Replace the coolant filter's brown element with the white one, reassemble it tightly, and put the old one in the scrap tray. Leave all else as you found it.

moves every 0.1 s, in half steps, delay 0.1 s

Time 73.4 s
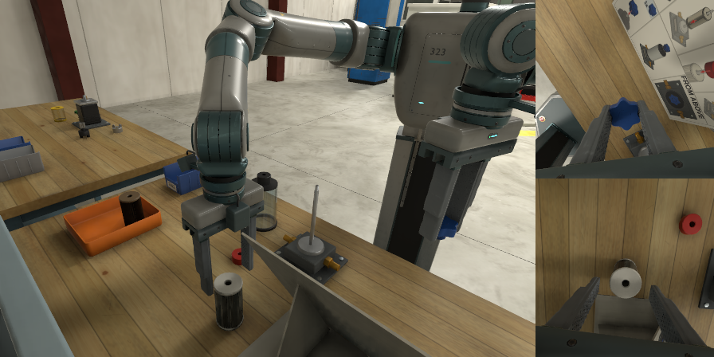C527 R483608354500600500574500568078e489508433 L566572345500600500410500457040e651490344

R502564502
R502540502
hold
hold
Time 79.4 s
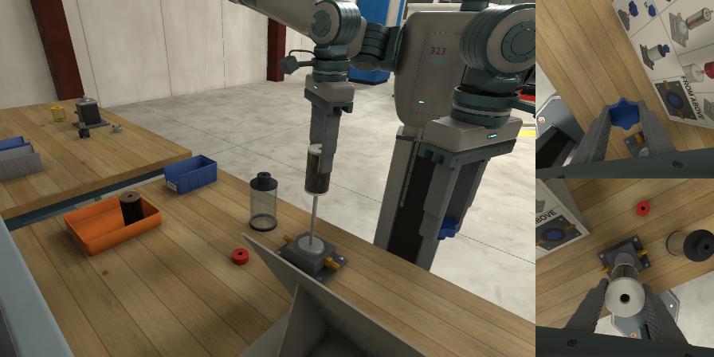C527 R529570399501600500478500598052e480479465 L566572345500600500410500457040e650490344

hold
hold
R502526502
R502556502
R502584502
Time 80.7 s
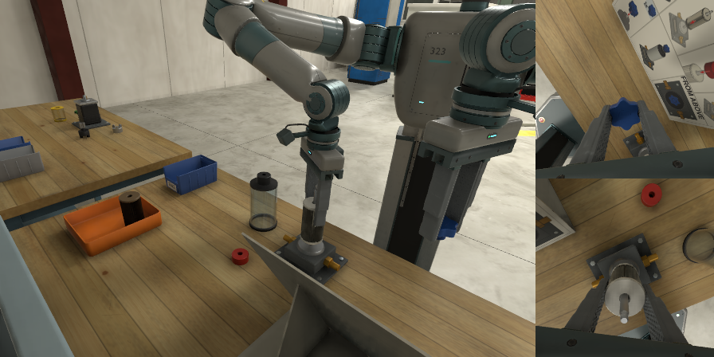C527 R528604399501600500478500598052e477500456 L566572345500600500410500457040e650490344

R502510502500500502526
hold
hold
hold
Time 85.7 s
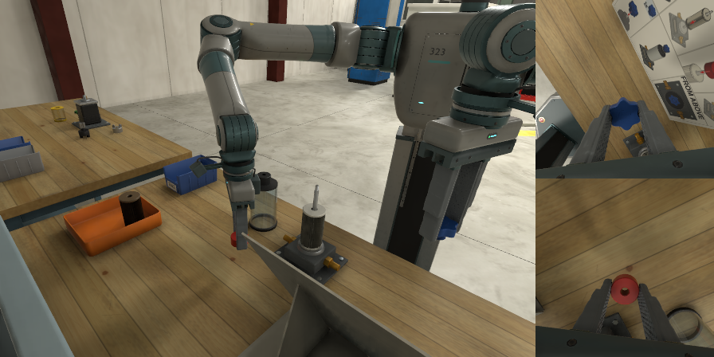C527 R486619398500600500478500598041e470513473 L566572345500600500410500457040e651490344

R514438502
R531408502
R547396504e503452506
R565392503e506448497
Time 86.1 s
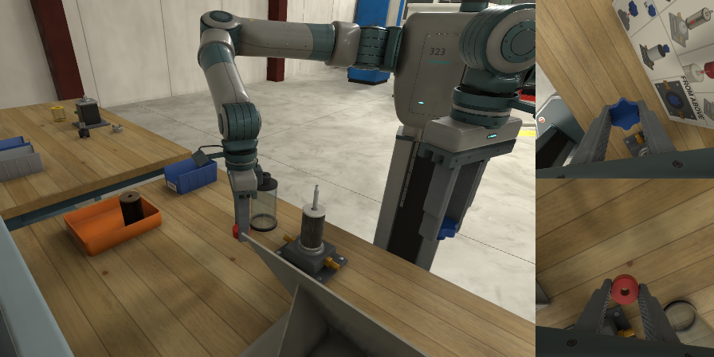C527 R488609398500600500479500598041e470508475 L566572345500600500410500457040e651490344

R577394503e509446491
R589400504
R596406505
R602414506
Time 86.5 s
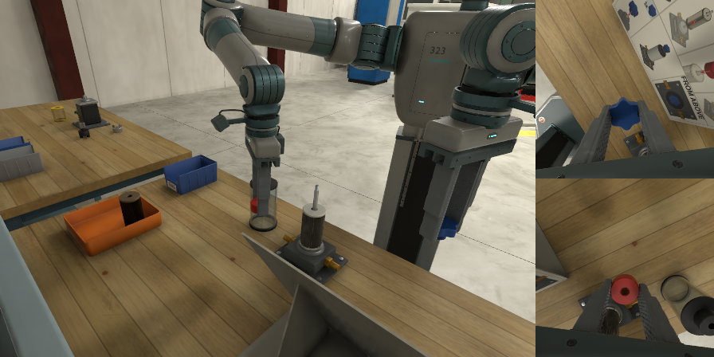C527 R501592398500600500478500598041e472498474 L566572345500600500410500457040e651490344

R606422505
R607434503e522454455
R604448506e525458450
R583472504
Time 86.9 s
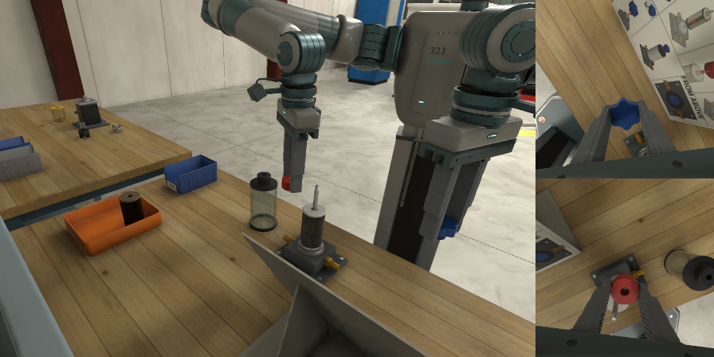C527 R519579399500600500478500598041e475490468 L566571345500600500410500457040e650490344

R561492504
R533502503
hold
hold
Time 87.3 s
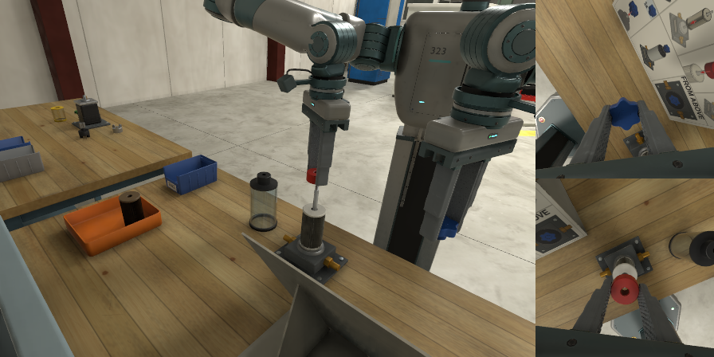C527 R528577399500600500478500598041e477489464 L566572345500600500410500457040e650490344

hold
hold
R504510499
R504524499
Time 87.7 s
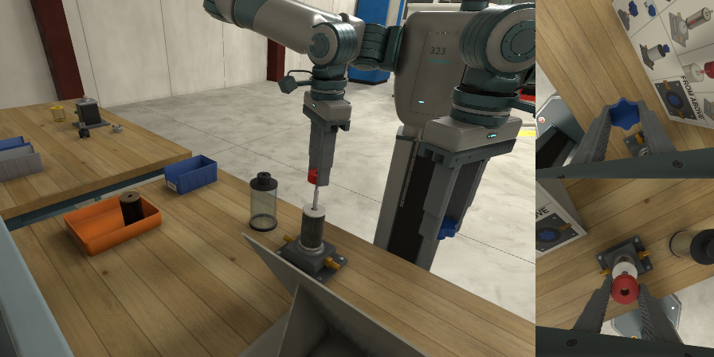C527 R528578399500600500478500598041e477489464 L566572345500600500410500457040e650490344

R502538502
R502544502
R502558502
R502568502e499536480
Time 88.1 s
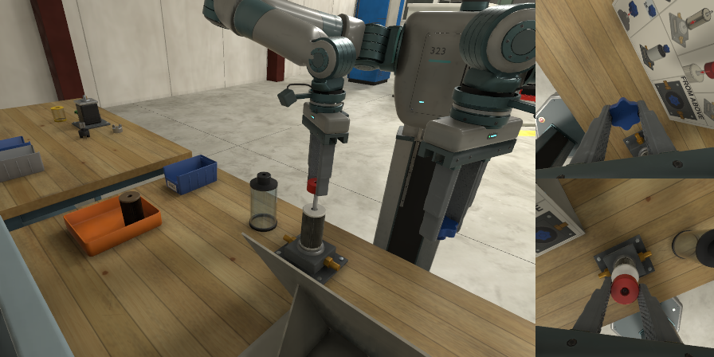C527 R528586399501600500478500598041e476494462 L566572345500600500410500457040e650490344

R502566502e499534480
R502550502e500526484
R502528502
R502512502498500500525
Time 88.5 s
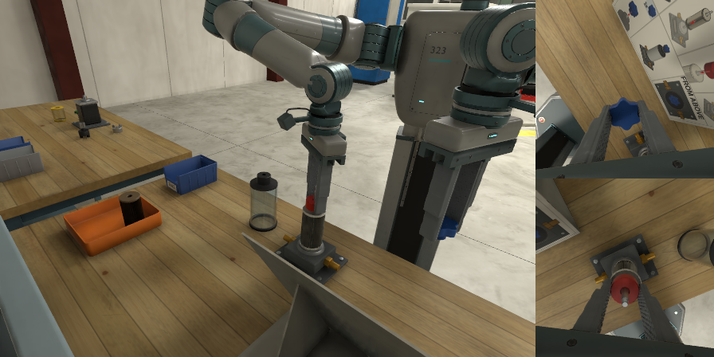C527 R528596399500600500478500598041e476498459 L566572345500600500410500457040e650490344

hold
hold
hold
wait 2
R502466502
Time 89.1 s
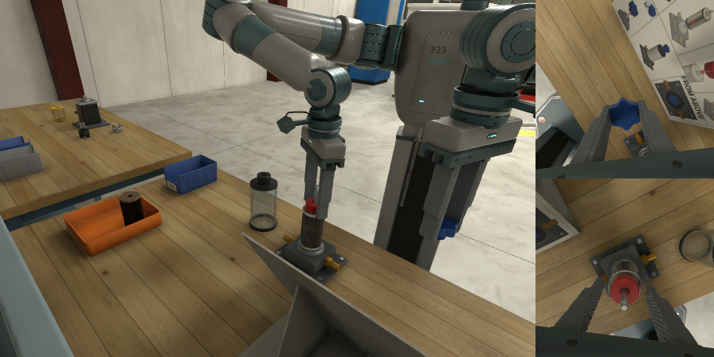C527 R528596399500600500478500598066e476499460 L566572345500600500410500457040e650490344

R501432504500500500536
R492396513
R482384527e498446555
R461400552
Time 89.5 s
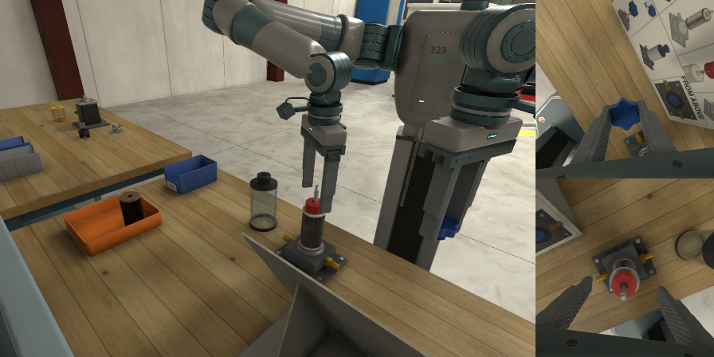C527 R527585400500600499478501598102e475492466 L566572345500600500410500457040e650490344

R442430577
R428470595
R421502602
R421530602502500502500e478552630
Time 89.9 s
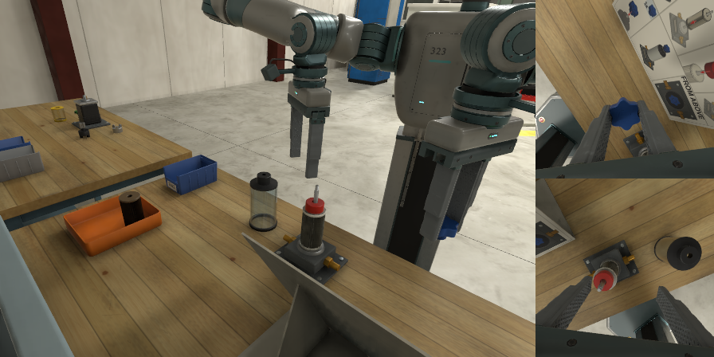C527 R517574413501600499478501598102e471493487 L566571345500600500410500457040e650490344

R423546602e488558627
R430558595e494560618
R439562585e499562605
R456558561
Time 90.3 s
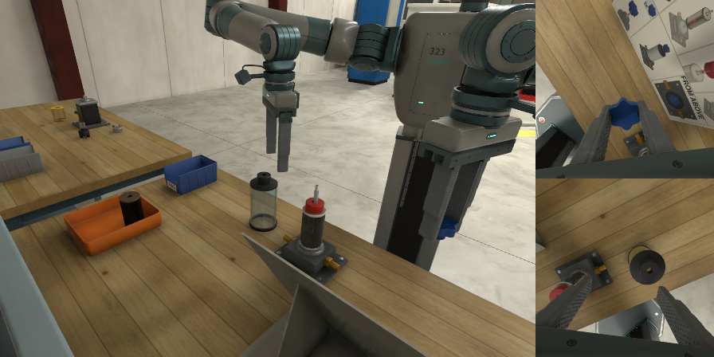C527 R504582430501600499478501598102e469504509 L566572345500600500410500457040e651490344

R475548536
R490530516
hold
R502502502
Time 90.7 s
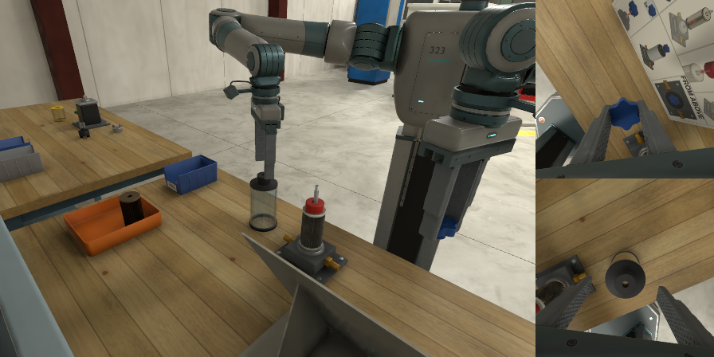C527 R499590436500600500478500598102e470508514 L566572345500600500410500457040e651490344

hold
hold
R504520501
R504544501
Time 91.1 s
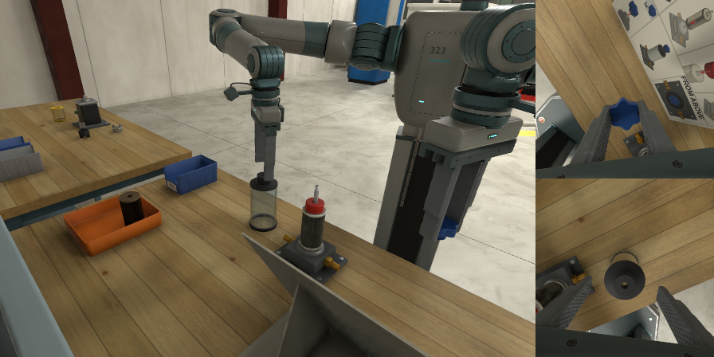C527 R499590436500600500478500598102e470508514 L566572345500600500410500457040e650490344

R504566501e496526484
R504572501
R504566501
R504552501
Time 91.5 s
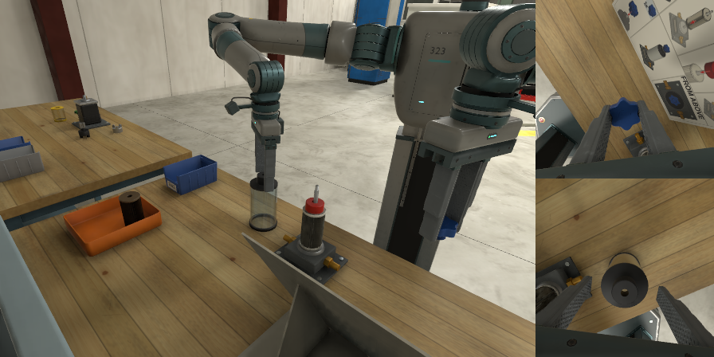C527 R499602436500600501478500598102e469512512 L566572345500600500410500457040e651490344

R502530502
hold
hold
hold
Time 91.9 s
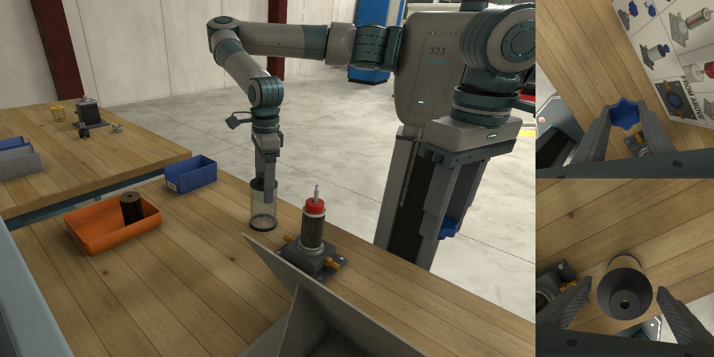C527 R499607436500600500478500598102e469514511 L566572345500600500410500457040e651490344

R504498501500500500460
R504498499500500500460
R504498499500500500460
R502498500500500500490
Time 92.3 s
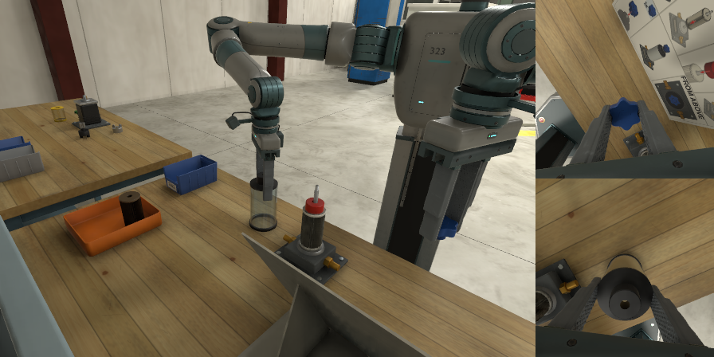C527 R499607436500600500478500598074e469514511 L566572345500600500410500457040e651490344

R502494502500500500490
R502470500500500500490
R502442500
R502422500
R502422502
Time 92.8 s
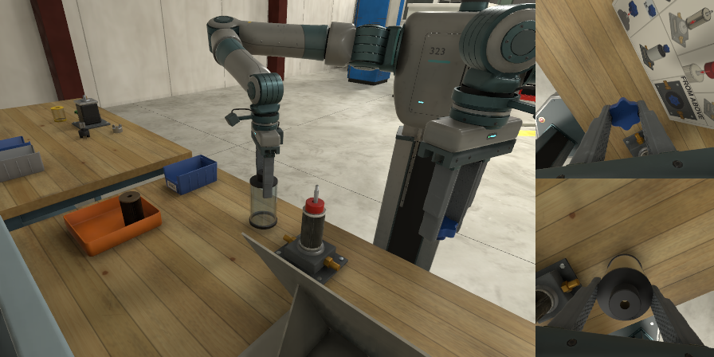C527 R499602436500600500478500598075e469512513 L566572345500600500410500457040e651490344

R502444502
hold
hold
hold
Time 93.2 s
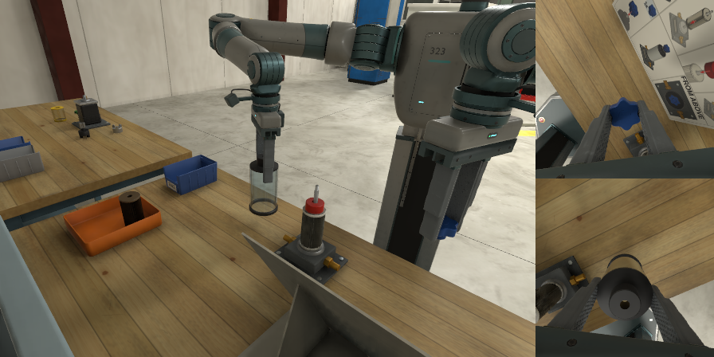C527 R499593436500600500478500598075e469511514 L566572345500600500410500457040e651490344

hold
hold
R508464497
R512430488e500472486
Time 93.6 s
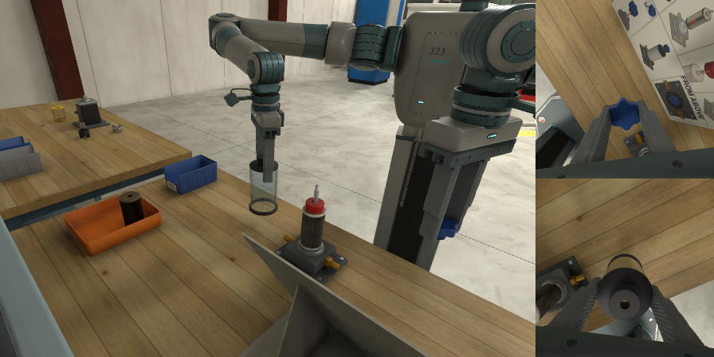C527 R499592436500600500478500598075e469511514 L566572345500600500410500457040e651490344

R525398474e500454468
R537386460e499442448
R549384445e502434425
R556388436e506428412
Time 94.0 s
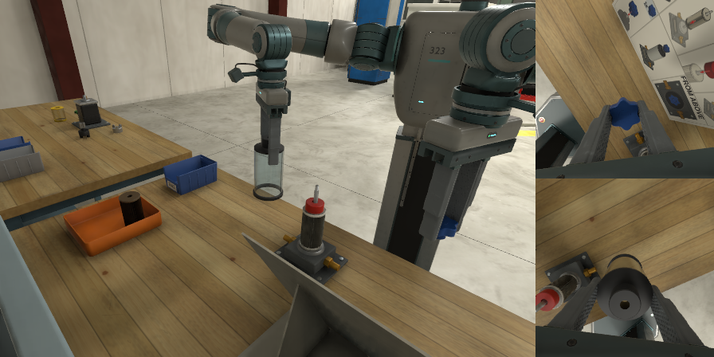C527 R504575430500600500478500598075e469502507 L566572345500600500410500457040e651490344

R563394429e510424402
R568400424e518422397
R571408417e525424389
R573420413e531428389
